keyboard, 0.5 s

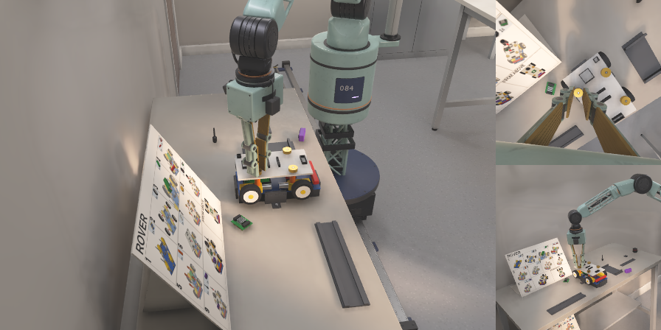R 7 673 948, 1 100 0, 63 0 78, 23. Base. Camera 798, -2 58 81, 100 3 0

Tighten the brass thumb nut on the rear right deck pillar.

> a1 r1 e45 x13
